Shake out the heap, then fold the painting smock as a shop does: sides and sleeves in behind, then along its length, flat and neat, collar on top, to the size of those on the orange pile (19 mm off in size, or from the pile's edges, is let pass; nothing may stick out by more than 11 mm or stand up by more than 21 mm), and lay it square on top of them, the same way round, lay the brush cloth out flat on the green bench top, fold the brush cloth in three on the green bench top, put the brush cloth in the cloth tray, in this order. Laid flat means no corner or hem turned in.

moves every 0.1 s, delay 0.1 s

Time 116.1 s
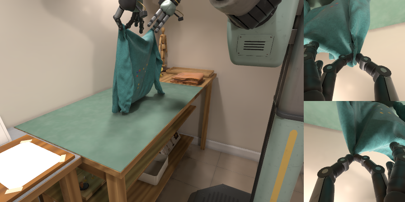C521 R503496517436577507491502400000t500489646i523578645m500505648r477578645e603444560 L471495458460577550421499438000t500510645i523422645m500495647r477423645e493446349

R491475507500505507500 L491477506506496504500
R496489502 L497490502
hold
hold
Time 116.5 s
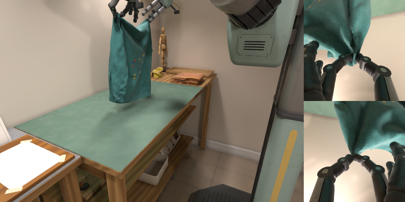C521 R499486520430570512484500401000t500489646i523578645m500505648r477578645e604441559 L466486461453571553425500434000t500510645i523422645m500495647r477423645e494444350

hold
hold
hold
R503499500 L502499500
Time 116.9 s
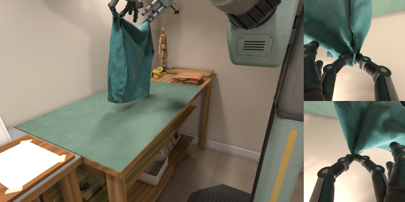C521 R499486520430570512484500401000t500489646i523578645m500505648r477578645e604441559 L466486461453570553425500434000t500510645i523422645m500495647r477423645e494444350

hold
hold
R501499499
hold
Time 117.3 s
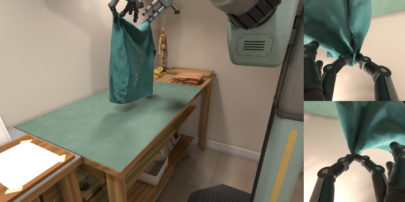C521 R499486520430570512484500401000t500489646i523578645m500505648r477578645e604441559 L466486461453570553425500434000t500510645i523422645m500495647r477423645e494444350

hold
hold
hold
hold
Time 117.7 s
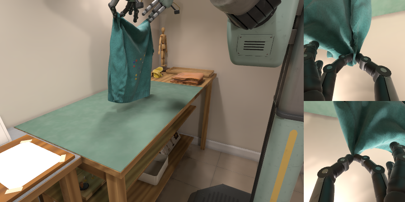C521 R499486520430570512484500401000t500489646i523578645m500505648r477578645e604441559 L466486461453570553425500434000t500510645i523422645m500495647r477423645e494444350

hold
hold
hold
hold
